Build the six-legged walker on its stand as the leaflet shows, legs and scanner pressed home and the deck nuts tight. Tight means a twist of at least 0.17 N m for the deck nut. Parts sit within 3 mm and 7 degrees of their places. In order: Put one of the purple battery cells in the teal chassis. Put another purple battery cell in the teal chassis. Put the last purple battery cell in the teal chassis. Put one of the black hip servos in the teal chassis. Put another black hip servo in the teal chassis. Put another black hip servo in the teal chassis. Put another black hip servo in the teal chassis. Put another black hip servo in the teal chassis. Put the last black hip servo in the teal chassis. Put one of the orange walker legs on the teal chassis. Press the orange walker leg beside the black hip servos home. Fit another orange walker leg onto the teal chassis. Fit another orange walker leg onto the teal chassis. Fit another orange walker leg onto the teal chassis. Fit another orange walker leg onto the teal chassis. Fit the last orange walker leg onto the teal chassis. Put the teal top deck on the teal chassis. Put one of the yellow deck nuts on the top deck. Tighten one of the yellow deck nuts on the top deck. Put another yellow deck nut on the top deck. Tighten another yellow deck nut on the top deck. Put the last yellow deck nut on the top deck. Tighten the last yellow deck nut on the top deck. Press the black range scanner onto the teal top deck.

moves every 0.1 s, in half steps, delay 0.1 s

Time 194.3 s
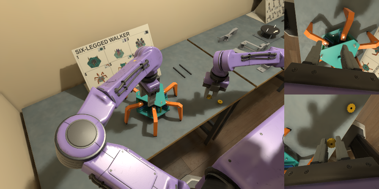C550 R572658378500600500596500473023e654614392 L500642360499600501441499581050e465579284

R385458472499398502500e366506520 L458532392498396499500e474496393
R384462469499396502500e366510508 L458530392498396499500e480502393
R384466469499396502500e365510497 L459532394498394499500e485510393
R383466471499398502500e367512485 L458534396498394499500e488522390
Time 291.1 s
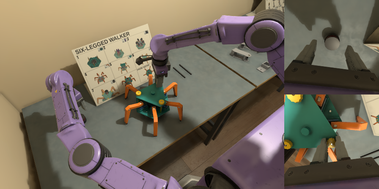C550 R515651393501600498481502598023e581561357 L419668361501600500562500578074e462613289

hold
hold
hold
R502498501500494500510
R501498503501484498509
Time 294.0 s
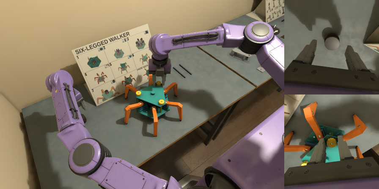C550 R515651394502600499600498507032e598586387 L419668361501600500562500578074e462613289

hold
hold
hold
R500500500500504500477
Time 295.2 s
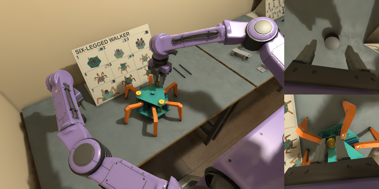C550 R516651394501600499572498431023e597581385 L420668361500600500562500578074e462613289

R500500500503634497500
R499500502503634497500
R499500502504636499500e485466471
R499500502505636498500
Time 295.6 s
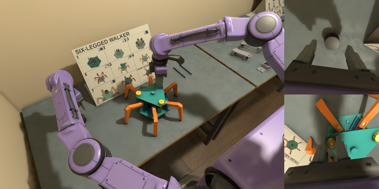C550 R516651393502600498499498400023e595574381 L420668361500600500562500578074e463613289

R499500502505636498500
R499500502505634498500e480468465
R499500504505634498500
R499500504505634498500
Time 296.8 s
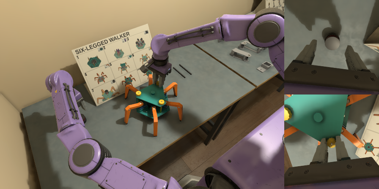C550 R515651393501600499426502568023e584562362 L419668361501600500562499578074e463613289

hold
hold
R502500501500500500500
hold
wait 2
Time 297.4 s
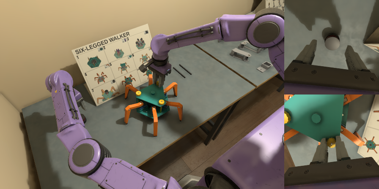C550 R515651393501600499429502570023e584561361 L419668361501600500562499578074e462613289

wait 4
R502500501500500500510 L502504501
R502500501500500500509 L504528499
R500496500 L507554498
R501472498 L505566498
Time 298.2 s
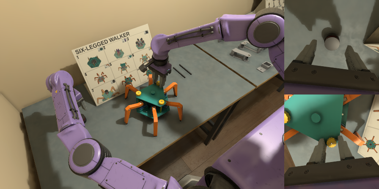C550 R515651393501600499429502571032e584561361 L420669361501600500562499578074e463613289

R499448497 L504562499
R499450497 L502542501
R501470498 L502524501
hold
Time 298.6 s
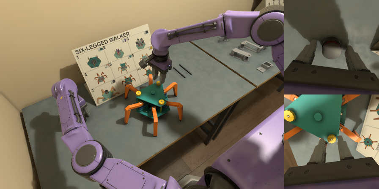C550 R515644393501600499429501571032e585559360 L420680361501600500562500578074e463617290

hold
hold
L501500498500500500462
hold
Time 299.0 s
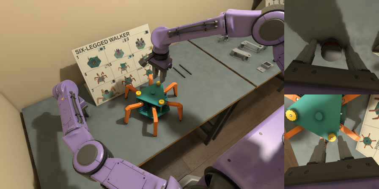C550 R515643393501600499429502571032e586559360 L420681361501600500562500578074e464618290

hold
hold
hold
hold
R532502501500474500500 L500462500
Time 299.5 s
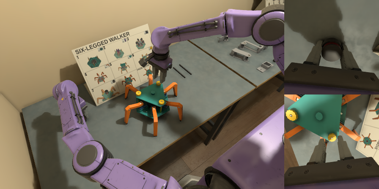C550 R515643393501600499429502571032e585559360 L420681361501600500562500578047e463618290

R563504501500448500500 L504422501e491474490
R597506502499422502500 L518376504500504500500e487460483
R609504503499412502500 L542358508500510500500
R616506503499406502500e609470541 L576364514500522500500
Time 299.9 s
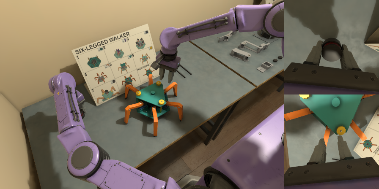C550 R526644393501600499411501545032e593554362 L422667361501600500563499577047e462614288

R614508502500406500500e613480540 L609386522498534499500
R614508502500406500500e618490539 L639422528498544499500
R613508504500406500500e619498536 L658450533498548499500
R613506504500408500500e620506532 L668470534499548497500
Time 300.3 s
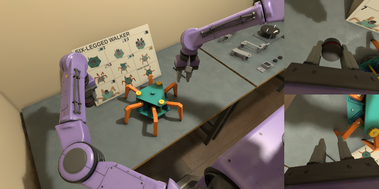C550 R546645394500600500401500490032e612549368 L441649365500600500577500563047e460607284

R609508504501412498500e617516529 L673476533499548497500
R590506502501426498500 L673478533499548497500
R569506503501442498500 L672478535499548497500
R540502501501466498500 L672480535499548497500e534490561
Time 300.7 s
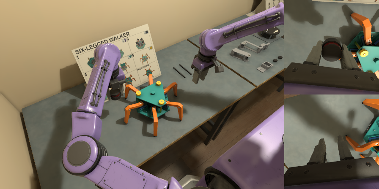C550 R563647394499600500418500443032e633551373 L470644371500600500592500539047e461606288

R519502500 L668484534499548497500e543492570
L656494532501542498500e544502567
L637508527500536500500
L595524519500522500500
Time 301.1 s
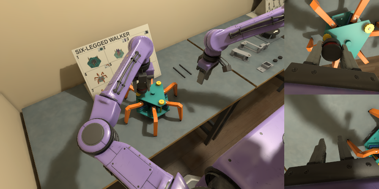C550 R567647394500600501425500434032e639552374 L498642377500600499599500512047e468604299

L554534509
L520528503
hold
hold
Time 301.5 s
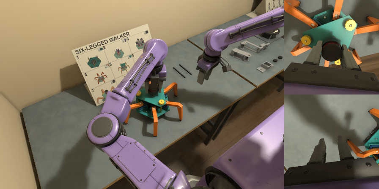C550 R567647394500600500424500434032e638552374 L508647379500600499600500505047e472606304

hold
hold
hold
hold
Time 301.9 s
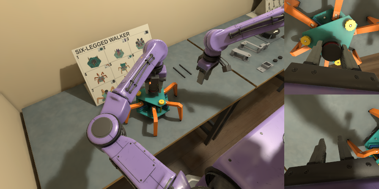C550 R567647394500600500424500435032e638552374 L508647379500600499600500505047e472606304

hold
L499502502
L499506502
L499510502
L500512500
L500514500
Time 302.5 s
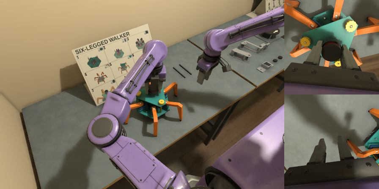C550 R567647394500600500424500435032e638552374 L508648379500600499600500505047e473607305

L501514498
L503516499
L500516500
L500514500
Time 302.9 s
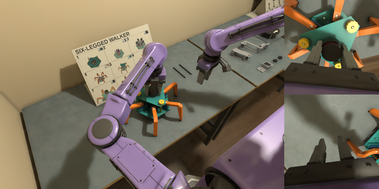C550 R567647394500600500424500435032e638552374 L508651379500600499600500505047e472608304

L500514500
L500518500
L500524500e502520501
L500528500
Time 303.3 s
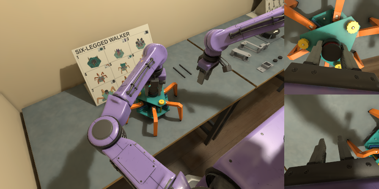C550 R567647394500600501424500435032e638552374 L508651379500600500600500505047e472609304

L499502502500500500500
hold
hold
L499500502500500500500
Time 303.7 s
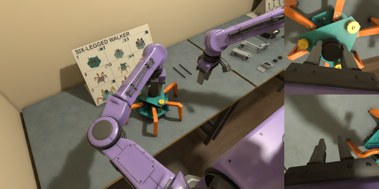C550 R567647394500600501424500435032e638553374 L508651379500600500600500505047e472609304

hold
hold
L499500502500500500510
L502500501500500500509
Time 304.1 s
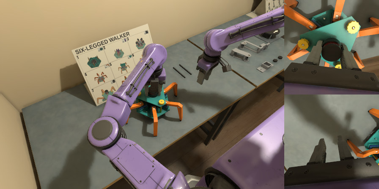C550 R567647394500600501424500435032e638553374 L508651379500600500600500505047e472609304

hold
L501480498
L497448497
L481414487
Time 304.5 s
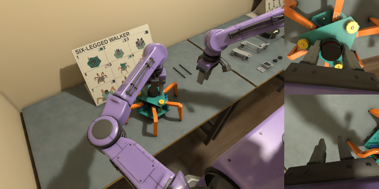C550 R567647394500600500424500435032e638553374 L508650379500600500600500505056e472609304

L461396473
L428408451e462450446
L399440432e448474420
L382476420e442498405
